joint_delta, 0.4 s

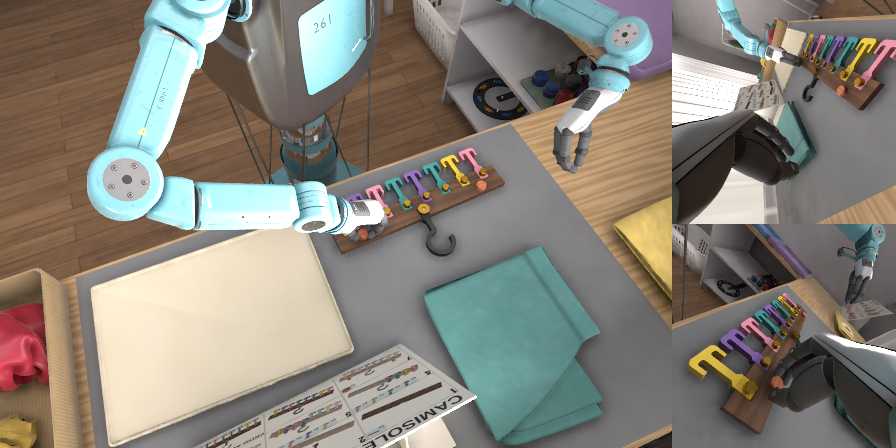R joints 66 68 -97 115 71 -27 -14, 376 -225 35, 0 0 -100, 47 88 0, 15, tips 15 31 124, 24 62 125, 7 60 125. L joints 65 15 -39 49 87 -73 -107, 634 96 147, 44 -26 -86, 34 93 -10, 10, tips 15 -34 124, 21 -59 125, 4 -59 125. Torso joints 321. Base. Camera 651 -587 880, -34 35 -87, 77 63 -5

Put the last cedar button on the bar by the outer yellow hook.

R496496499494498504499485t501506499i499495499m500497499 L500500500500500500500501t500500500i500500500m500500500
